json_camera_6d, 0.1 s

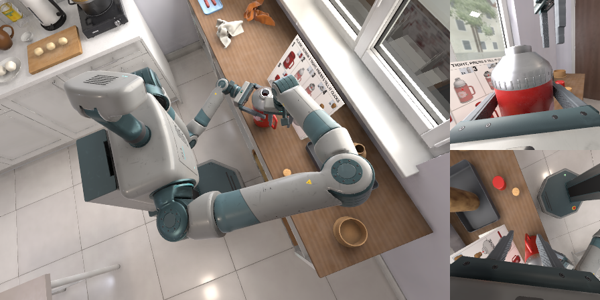R 229 -112 957, 15 31 94, -97 -13 20, 62. L 215 -216 1114, 85 44 -28, -50 84 -20, 118. Base. Camera 1174, -15 -32 -94
{"right": {"position": [0.229, -0.112, 0.957], "rotation": [-0.187, 0.943, -0.277, -0.970, -0.133, 0.201], "gripper": 0.062}, "left": {"position": [0.215, -0.216, 1.114], "rotation": [-0.146, -0.314, -0.938, -0.499, 0.842, -0.204], "gripper": 0.118}, "base": [0.000, 0.000, 0.000]}

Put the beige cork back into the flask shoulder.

{"right": {"position": [0.243, -0.070, 0.960], "rotation": [0.009, 0.947, -0.322, -0.989, 0.055, 0.135], "gripper": 0.062}, "left": {"position": [0.216, -0.216, 1.114], "rotation": [-0.145, -0.316, -0.938, -0.499, 0.842, -0.206], "gripper": 0.108}, "base": [0.000, 0.000, 0.000]}
